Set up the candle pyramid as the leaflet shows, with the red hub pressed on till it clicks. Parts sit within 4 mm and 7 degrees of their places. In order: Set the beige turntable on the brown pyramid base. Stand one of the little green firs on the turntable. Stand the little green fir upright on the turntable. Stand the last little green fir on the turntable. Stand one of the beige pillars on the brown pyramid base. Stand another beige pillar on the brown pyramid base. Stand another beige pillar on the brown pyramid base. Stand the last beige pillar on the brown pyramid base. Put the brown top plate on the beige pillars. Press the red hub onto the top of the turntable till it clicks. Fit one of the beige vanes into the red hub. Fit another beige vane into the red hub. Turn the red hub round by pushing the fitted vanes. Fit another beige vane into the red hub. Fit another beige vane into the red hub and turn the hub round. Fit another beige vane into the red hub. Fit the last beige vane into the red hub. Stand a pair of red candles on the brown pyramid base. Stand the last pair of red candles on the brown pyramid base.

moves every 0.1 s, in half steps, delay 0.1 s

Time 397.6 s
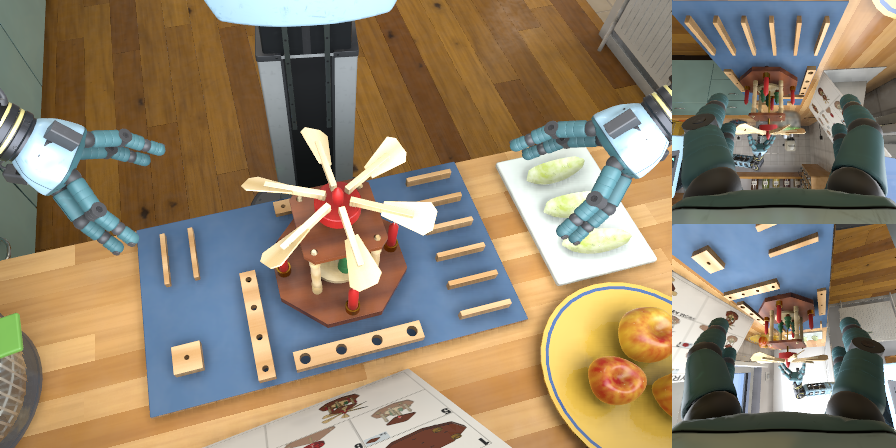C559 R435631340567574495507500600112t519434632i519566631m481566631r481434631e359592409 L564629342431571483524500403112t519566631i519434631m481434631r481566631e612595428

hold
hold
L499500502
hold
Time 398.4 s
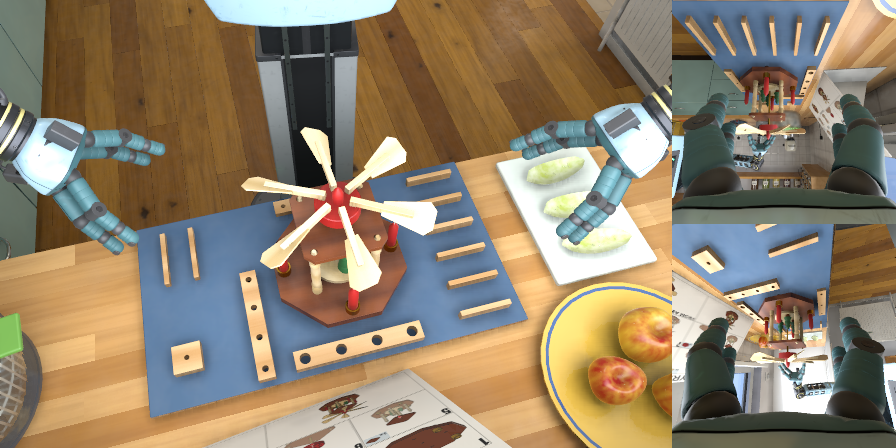C559 R435631340567575495507501600112t519434632i519566631m481566631r481434631e359592409 L564629343431571483524500403112t519566631i519434631m481434631r481566631e612595428

done
